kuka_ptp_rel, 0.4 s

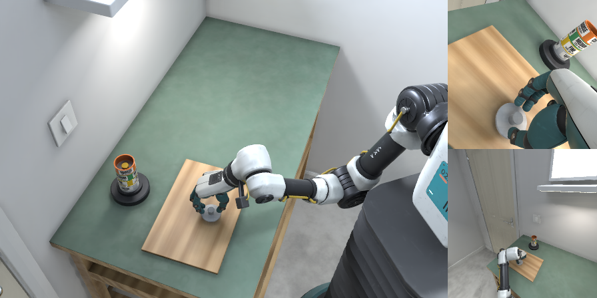R joints 11 9 114 -7 -90 24, 465 -310 41, 0 0 -100, 91 -42 0, 30, tips 14 24 124, 23 69 125, 6 70 125, -10 40 66, -21 39 60. Torso joints 387. Base. Camera 661 352 1103, -21 -61 -76, -95 32 1

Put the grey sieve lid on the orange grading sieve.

PTP_REL {A1 -0.25, A2 -0.08, A3 -0.30, A4 -0.09, A5 0.55, A6 0.07}
GRIP(30.2)
